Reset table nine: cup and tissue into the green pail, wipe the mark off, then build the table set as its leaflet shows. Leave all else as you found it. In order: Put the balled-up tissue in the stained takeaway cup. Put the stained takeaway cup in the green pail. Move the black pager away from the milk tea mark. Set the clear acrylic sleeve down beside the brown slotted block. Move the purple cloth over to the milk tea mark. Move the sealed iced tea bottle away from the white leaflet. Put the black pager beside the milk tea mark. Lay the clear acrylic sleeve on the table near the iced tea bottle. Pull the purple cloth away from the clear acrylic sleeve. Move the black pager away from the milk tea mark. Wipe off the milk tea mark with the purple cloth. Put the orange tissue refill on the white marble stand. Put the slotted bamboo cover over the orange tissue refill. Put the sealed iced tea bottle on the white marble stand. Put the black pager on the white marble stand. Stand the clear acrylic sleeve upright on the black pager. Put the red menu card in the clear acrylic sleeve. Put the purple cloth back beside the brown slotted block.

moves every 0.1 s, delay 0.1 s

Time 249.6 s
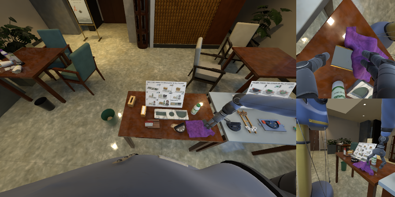C554 R648728344483598491419481444095t500440677i515558678m485558678e690569275

R493503506497517502500
R495507502500509499500
R497509501502504497500
R498511499503501495500
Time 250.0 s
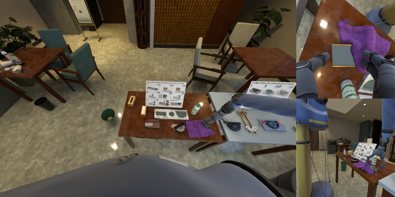C554 R646730347479597491409477465096t500440677i515558678m485559678e688572277

R498511499503500495500
R498509499502499495500
R499505499
Rm500498500
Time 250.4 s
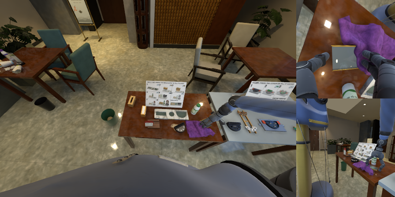C554 R646734347485599494408484464097t500440677i515559678m485561678e688574278

Ri500500501
Rm500497500
Rm500496500
hold
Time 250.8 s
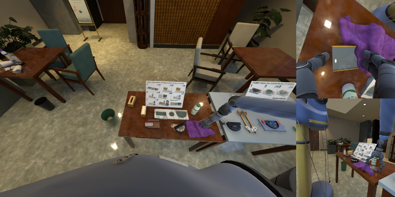C554 R646735347485599494408484464098t500440677i515559678m485561678e688574278

hold
R497500497t500501500i500499500m500495501
R495500497500500499500t500509500i500491500m500488501
R494501496500500500500t500511500i500489500m500486501
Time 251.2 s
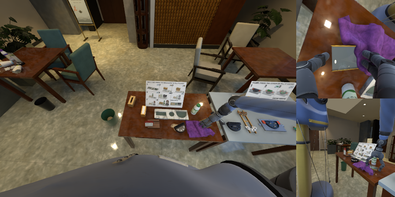C554 R645735347485599494408484464096t500440677i515558678m485560678e688574278

R494501496499500501500i500489500m500487500
R495500496499500501500t500496500i500488500m500501500
R494500496499500501500i500488500m500502500
R494501496499500501500i500488500
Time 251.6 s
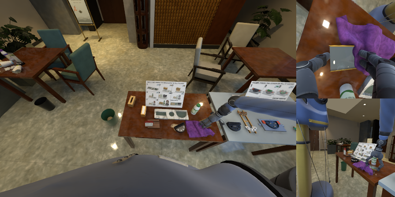C554 R643735346483598493408481464086t500443677i515549678m485554678e688575278

R494500497499500502500t500504500i500499499m500497500
R494500497499500502500t500514500i500495499m500491500
R494500497499500502500t500524498i500489497m500484499
Rt500528497i500483497m500479498
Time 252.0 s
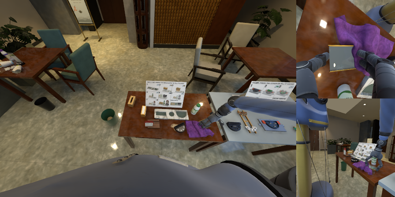C554 R641735345479597491409477465081t500444677i515543678m485552678e687575278

Rt500526496i500482497m500478498
R498499498t500524495i500479496m500481497
Rt500523495i500479496m500482497
Rt500523495i500479496m500483497
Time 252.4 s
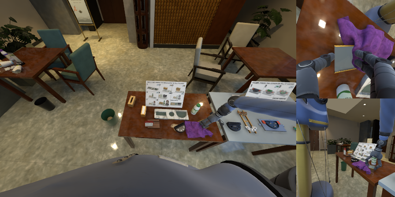C554 R640735345477597491409476465055t500458676i515535677m485537677e687575278

Ri500480496m500484497
Rm500486497
Rt500519496i500483497m500488498
R499501499501500499500t500516496i500485497m500489498
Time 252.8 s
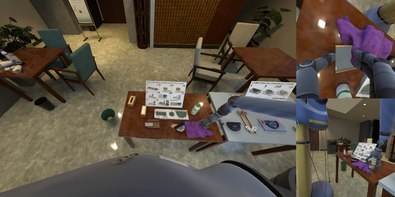C554 R640734345477597490410475465050t500460676i515532677m485534677e687575279

Rt500514497i500487498m500491499
Rt500502501i500505501m500503502
R499501498t500503501i500506501
Rt500503501i500508501m500503501
